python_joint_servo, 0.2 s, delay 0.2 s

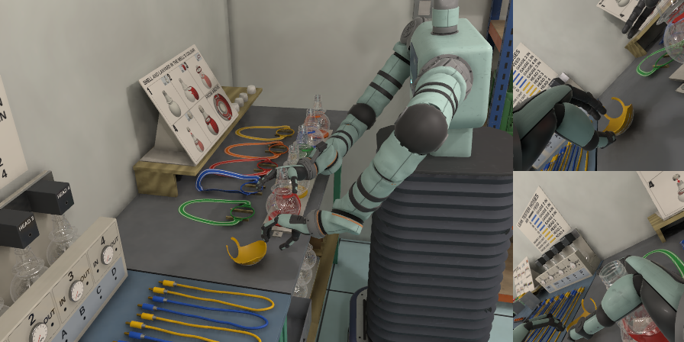R joints 42 -6 -63 71 -37 -34 171, 441 274 934, 14 98 -14, 99 -14 -1, 81, tips 13 -11 103, 20 85 106, 5 87 105. L joints 55 93 -108 112 106 50 -40, 424 421 872, 49 -6 -87, -86 10 -50, 28, tips 12 -19 104, 20 -59 105, 6 -60 105. Torso joints 286. Base. Camera 261 1410 1596, 18 -87 -47, -98 -18 -5
right.servo_j([0.740, -0.110, -1.095, 1.235, -0.643, -0.585, 2.990])
right.gripper.move(0.081)
right.move_thumb(0.013, -0.011, 0.103)
right.move_index(0.020, 0.085, 0.106)
right.move_middle(0.005, 0.087, 0.105)
left.servo_j([0.963, 1.626, -1.886, 1.962, 1.853, 0.878, -0.697])
left.gripper.move(0.028)
left.move_thumb(0.012, -0.019, 0.104)
left.move_index(0.020, -0.059, 0.105)
left.move_middle(0.006, -0.060, 0.105)
torso.move(0.286)
base.move(0.000, 0.000, 0.000)

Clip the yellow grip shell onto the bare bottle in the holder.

right.servo_j([0.783, -0.026, -1.134, 1.379, -0.480, -0.687, 2.955])
right.move_thumb(0.013, -0.009, 0.104)
right.move_index(0.020, 0.087, 0.105)
left.move_thumb(0.013, -0.019, 0.104)
left.move_index(0.020, -0.060, 0.105)
